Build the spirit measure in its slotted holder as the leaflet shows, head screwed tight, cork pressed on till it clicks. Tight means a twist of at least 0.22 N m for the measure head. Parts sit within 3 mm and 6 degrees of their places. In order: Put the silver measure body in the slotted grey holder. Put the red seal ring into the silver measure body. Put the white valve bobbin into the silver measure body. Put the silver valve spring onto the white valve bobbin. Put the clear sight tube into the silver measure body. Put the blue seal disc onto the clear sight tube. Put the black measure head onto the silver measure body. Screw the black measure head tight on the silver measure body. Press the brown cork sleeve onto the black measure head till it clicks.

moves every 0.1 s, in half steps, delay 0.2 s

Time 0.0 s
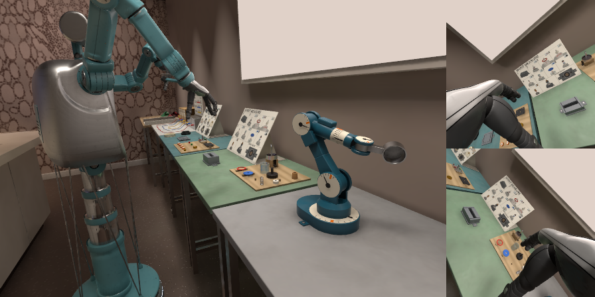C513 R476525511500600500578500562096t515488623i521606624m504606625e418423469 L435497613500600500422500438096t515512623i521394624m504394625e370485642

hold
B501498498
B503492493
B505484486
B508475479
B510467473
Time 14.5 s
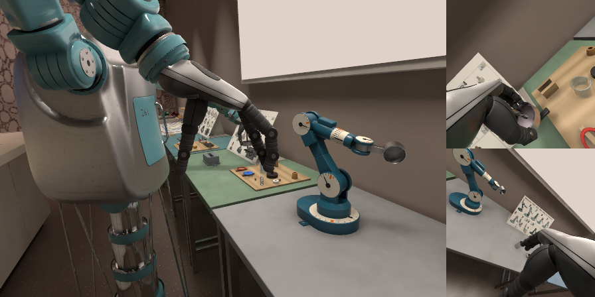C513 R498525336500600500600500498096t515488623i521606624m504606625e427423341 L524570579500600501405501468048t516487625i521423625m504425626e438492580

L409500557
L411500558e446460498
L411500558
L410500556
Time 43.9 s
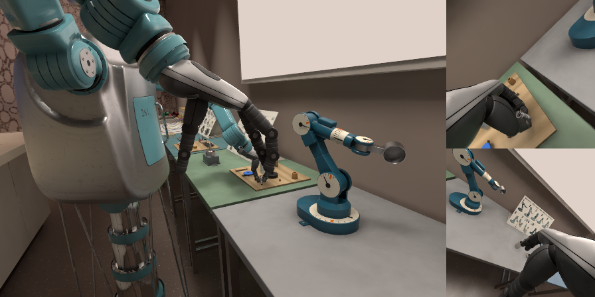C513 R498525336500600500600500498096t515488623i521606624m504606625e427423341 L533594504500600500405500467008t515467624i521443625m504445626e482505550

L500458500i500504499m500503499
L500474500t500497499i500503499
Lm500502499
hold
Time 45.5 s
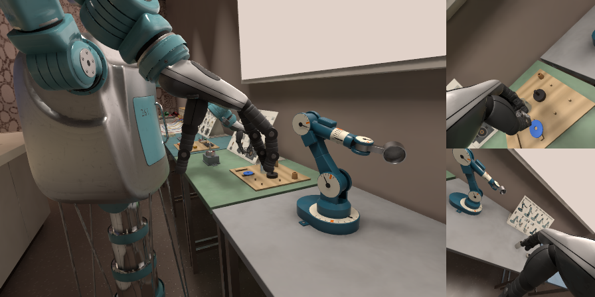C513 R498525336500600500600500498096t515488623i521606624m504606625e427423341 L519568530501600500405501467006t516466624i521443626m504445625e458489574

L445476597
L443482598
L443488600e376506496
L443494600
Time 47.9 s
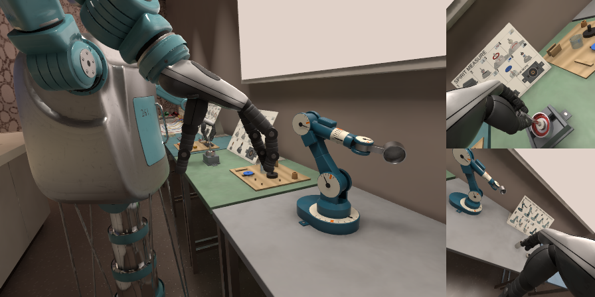C513 R498525336500600500600500498096t515488623i521606624m504606625e427423341 L476569606500600500405500467006t516465625i521443626m504445626e397481577

hold
hold
L500514500
L502530500
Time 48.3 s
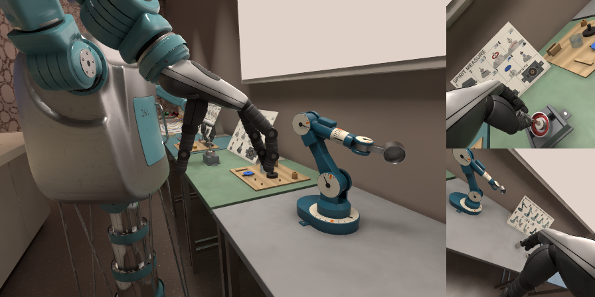C513 R498525336500600500600500498096t515488623i521606624m504606625e427423341 L476570606500600500405500467006t516465625i521443626m504445626e397482577

L502540500
L500540500
L500536500
L500528500t500497499i500502499
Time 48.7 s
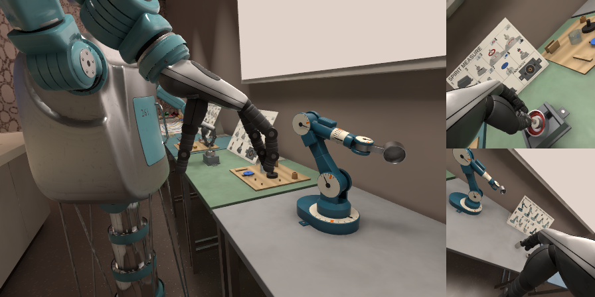C513 R498525336500600500600500498096t515488623i521606624m504606625e427423341 L476576606500600500405500468006t516465625i521443626m504445626e400483578

L500516500t500499500i500501500m500501500
Lt500501500i500499500m500499500
L500498502t500501500i500499500m500498500
L500492500t500502500i500498500m500497500
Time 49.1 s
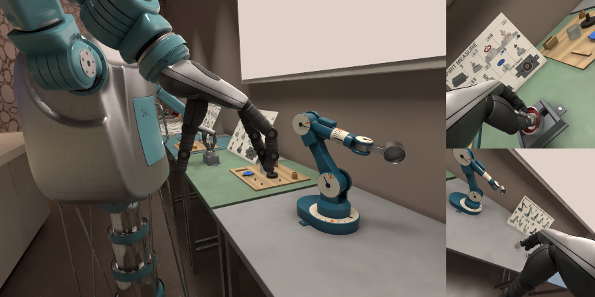C513 R498525336500600500600500498096t515488623i521606624m504606625e427423341 L476581606500600500405500467007t515466625i521443626m504445626e404484579

L498478500t500502500i500497500m500497500e480500494
L501464498t500505500i500494500m500493500
L518450481t500510500i500490500m500488500
L538446462t500500499i500499500m500498500
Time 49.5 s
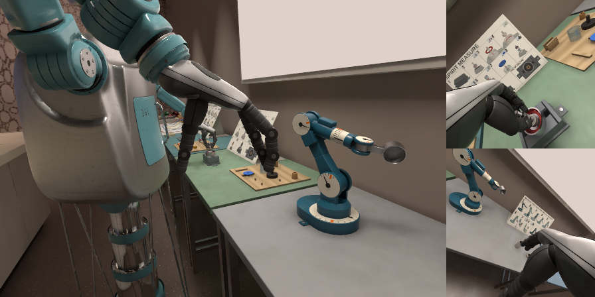C513 R498525336500600500600500498096t515488623i521606624m504606625e427423341 L476578606500600500406500467012t515468625i521440626m504441626e402484579

L561462445t500503499i500497499m500496499
L573482434t500507500i500493500m500493499
L580496428t500514500i500486500m500486499
L579502426t500517500i500483500m500484500
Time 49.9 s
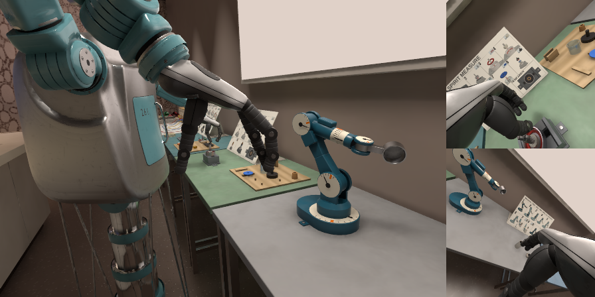C513 R498525336500600500600500498096t515488623i521606624m504606625e427423340 L485569597500600500405500467024t515473624i521435625m504434626e400483578

L579504426t500515500i500485500m500485500
L577506426t500509500
L579508426
L579508426
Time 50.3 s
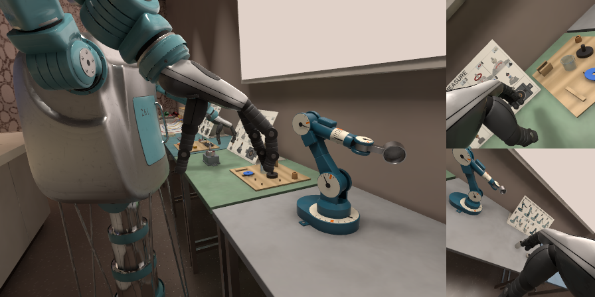C513 R498525336500600500600500498096t515488623i521606624m504606625e427423341 L501569582500600500405500467061t515492625i521415626m504415625e412487581

L577510426
L578510428
L580512428
L580514428
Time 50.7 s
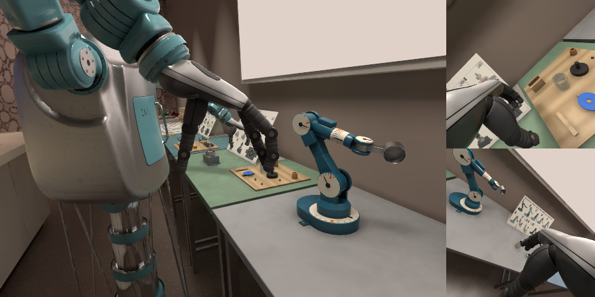C513 R498525336500600500600500498096t515488623i521606624m504606625e427423341 L517571567500600500405500467066t515494625i521413626m504413625e432487582

L576520429
L573524434
L559534445
L543542457
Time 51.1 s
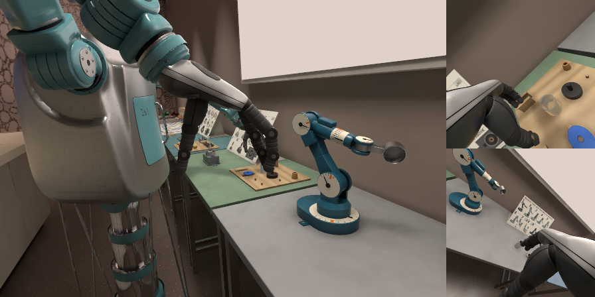C513 R498525336500600500600500498096t515488623i521606624m504606625e427423341 L532574553500600500405500467066t515494625i521413626m504413625e453489576

L525540476
L512532489
L502518500
L500506500
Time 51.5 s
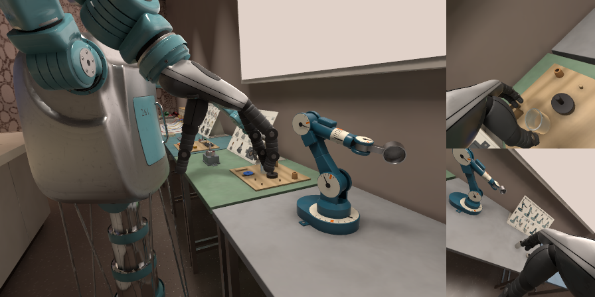C513 R498525336500600500600500498096t515488623i521606624m504606625e427423341 L542583544500600500406500467066t515494625i521413626m504413625e466493569

hold
hold
L501518498t500498500m501501500
L501534496t500493500i500503500m501502500e517514486
L501540494t500495500i500504500m500505500
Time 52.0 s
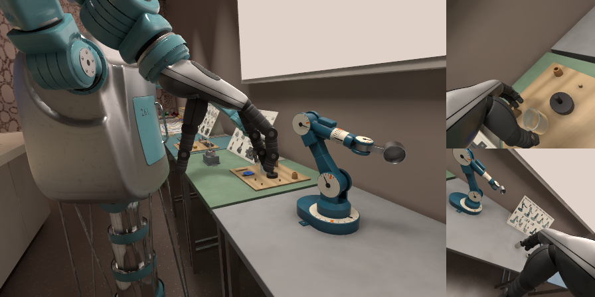C513 R498525336500600500600500498096t515488623i521606624m504606625e427423340 L542584544500600500405500467066t515494625i521413626m504413625e467495568

L501532498t500496500i500504500m500505500
L500520498t500501500i500499500m500501500
Lt500496500i500502500m500501500
Lt500499500m500502500
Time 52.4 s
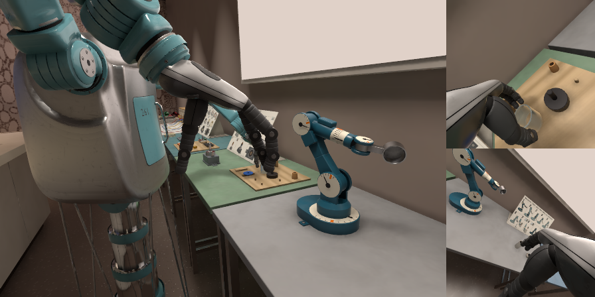C513 R498525336500600500600500498096t515488623i521606624m504606625e427423341 L542591543500600500405500467057t515489625i521416626m504417625e470498565

Lt500498500i500502500m500501500
Lt500494500i500504500m500503500
Lt500496500i500504500m500505500
Lt500496500i500505500
Lt500496500i500505500m500505500
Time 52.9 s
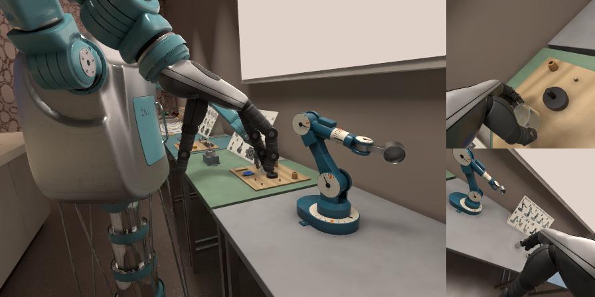C513 R498525336500600500600500498096t515488623i521606624m504606625e427423341 L542592543500600500405500467052t515486625i521419626m504419625e470498565

Li500506500m500505500
Lt500496500i500506500m500505500
Lt500498500i500502500m500500499
Lt500493499i500503499m500500499
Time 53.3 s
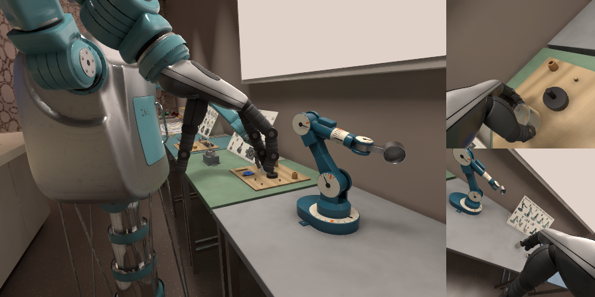C513 R498525336500600500600500498096t515488623i521606624m504606625e427423341 L542592543500600500405500467042t515482625i521425626m504425625e470498565

Lt500491498i500504499m500501499
hold
L500490500t501492499i499506499m500504500
L500480500
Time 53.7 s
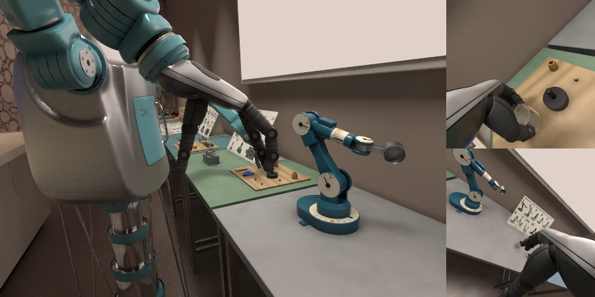C513 R498525336500600500600500498096t515488623i521606624m504606625e427423341 L542592543500600500405500467041t515481625i521425626m504425625e470498565

L500464500
L500454500
L502450500
L500458500
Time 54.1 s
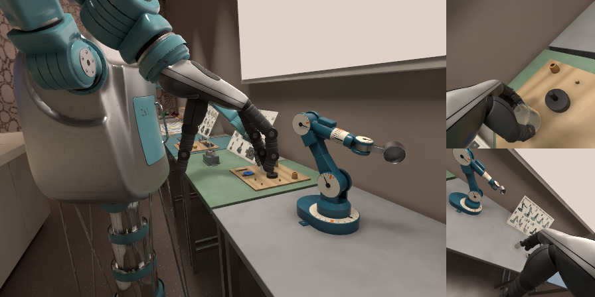C513 R498525336500600500600500498096t515488623i521606624m504606625e427423341 L542588543500600500406500467040t515481624i521426625m504425625e469496566

L500476500
hold
L500500500
hold
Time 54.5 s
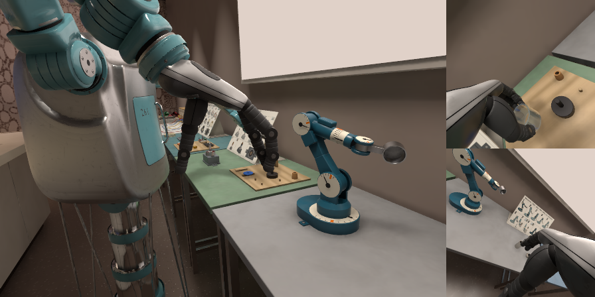C513 R498525336500600500600500498096t515488623i521606624m504606625e427423341 L542580543500600500405500467040t515481625i521426625m504426625e466492569

hold
L484488512
L468474528
L449460547
L438452560
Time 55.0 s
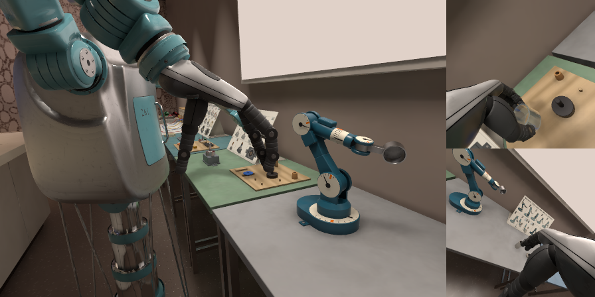C513 R498525336500600500600500498096t515488623i521606624m504606625e427423341 L541579544500600500405500467040t516481625i521426625m504426625e465492569

L431450566
L428454568
L424462571
L423468574
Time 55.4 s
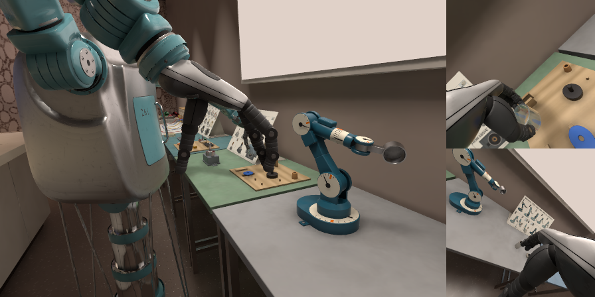C513 R498525336500600500600500498096t515488623i521606624m504606625e427423341 L529570555500600500405500467040t516481625i521426625m504426625e448488578

L421474576e386502506
L421478576e390510497
L419488577
L419494575
